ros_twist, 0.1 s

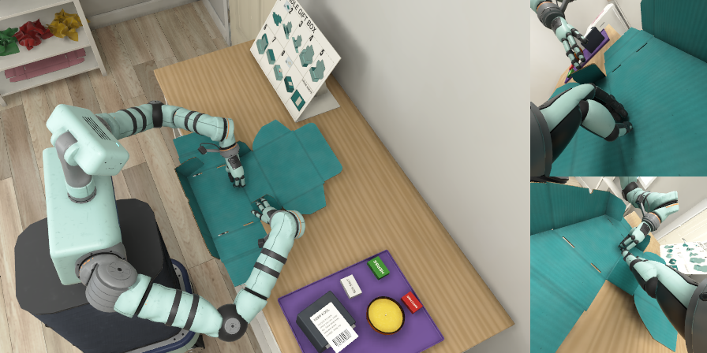R 529 -107 908, 1 -1 -100, -7 100 -1, 26, tips 47 87 63, 22 121 81, 4 130 84. L 476 108 853, -6 -1 -100, -32 95 1, 9, tips 14 -23 103, 18 -43 103, 4 -46 103. Base. Camera 313 -709 2202, 17 51 -84, 95 -30 1

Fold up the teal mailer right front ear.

right_twist: {linear: {x: -0.159, y: -0.201, z: 0.021}, angular: {x: 0.44, y: 0.03, z: -0.13}}
right_gripper: {position: 0.026}
right_thumb: {thumb_x: 0.000, thumb_y: 0.000, thumb_z: 0.000}
right_index: {index_x: 0.000, index_y: 0.000, index_z: 0.000}
right_middle: {middle_x: 0.000, middle_y: 0.000, middle_z: 0.000}
left_twist: {linear: {x: 0.000, y: 0.000, z: 0.000}, angular: {x: 0.00, y: 0.00, z: 0.00}}
left_gripper: {position: 0.000}
left_thumb: {thumb_x: 0.000, thumb_y: 0.000, thumb_z: 0.000}
left_index: {index_x: 0.000, index_y: 0.000, index_z: 0.000}
left_middle: {middle_x: 0.000, middle_y: 0.000, middle_z: 0.000}
cmd_vel: {linear: {x: 0.000, y: 0.000}, angular: {z: 0.00}}
